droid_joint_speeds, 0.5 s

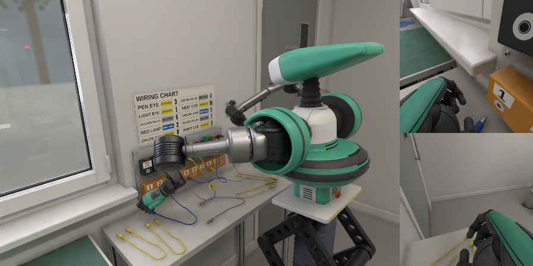R joints 124 24 -124 106 -83 109 25, 448 -197 282, 44 -30 -85, -57 -82 0, 10, tips 17 29 106, 17 65 108, 6 43 74, -10 40 66, -21 39 59. L joints 91 52 -127 94 -150 63 -15, 563 360 49, 52 -11 -85, -21 -98 0, 13, tips 17 -27 107, 17 -67 108, 6 -44 74, -10 -40 66, -22 -39 59. Torso joints 317. Base. Camera -371 810 666, 74 -61 -27, -65 -76 -5

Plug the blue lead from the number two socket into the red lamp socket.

[0.00, 0.00, 0.00, 0.00, 0.00, 0.00, 0.00, 0.89, 0.000, 0.000, 0.000, 0.000, 0.000, 0.000, 0.000, 0.000, 0.000, 0.000, 0.000, 0.000, 0.000, 0.000, 0.000, -0.11, -0.15, 0.03, -0.16, 0.00, -0.03, 0.06, 0.86, 0.000, 0.000, 0.000, 0.000, 0.000, 0.000, 0.000, 0.000, 0.000, 0.000, 0.000, 0.000, 0.000, 0.000, 0.000, 0.000, 0.000, 0.000, 0.000]
